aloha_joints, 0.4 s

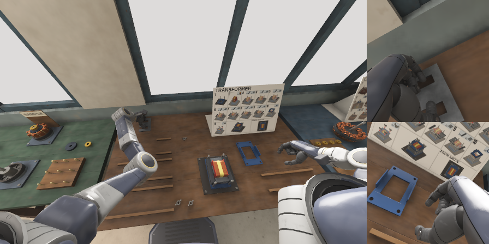R joints -59 -54 103 96 82 -77 -30, 307 -500 917, 1 19 -98, 100 -1 1, 24, tips 15 20 124, 15 74 125, 6 44 74, -10 41 66, -21 39 59. L joints -18 49 54 53 -11 -59 -25, 671 192 813, -1 -23 -97, -100 -2 2, 22, tips 16 -21 107, 17 -73 107, 6 -44 74, -10 -40 66, -21 -39 60. Torso joints 594. Base. Camera 110 -10 1455, 65 -7 -76, -10 -99 0
[-0.311, 0.857, 0.944, 0.917, -0.194, -1.022, -0.429, 0.23, 0.016, -0.021, 0.107, 0.017, -0.073, 0.107, 0.006, -0.044, 0.074, -0.010, -0.040, 0.066, -0.021, -0.039, 0.060, -1.028, -0.934, 1.789, 1.673, 1.433, -1.337, -0.516, 0.25, 0.015, 0.020, 0.124, 0.015, 0.074, 0.125, 0.006, 0.044, 0.074, -0.010, 0.041, 0.066, -0.021, 0.039, 0.059, 0.594, 0.000, 0.000, 0.000]

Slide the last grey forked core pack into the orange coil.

[-0.311, 0.848, 0.944, 0.906, -0.185, -1.009, -0.439, 0.23, 0.016, -0.021, 0.107, 0.017, -0.073, 0.107, 0.006, -0.044, 0.074, -0.010, -0.040, 0.066, -0.021, -0.039, 0.060, -1.028, -0.934, 1.789, 1.673, 1.433, -1.337, -0.516, 0.25, 0.016, 0.020, 0.124, 0.015, 0.074, 0.125, 0.006, 0.044, 0.074, -0.010, 0.041, 0.066, -0.021, 0.039, 0.059, 0.594, 0.000, 0.000, 0.000]
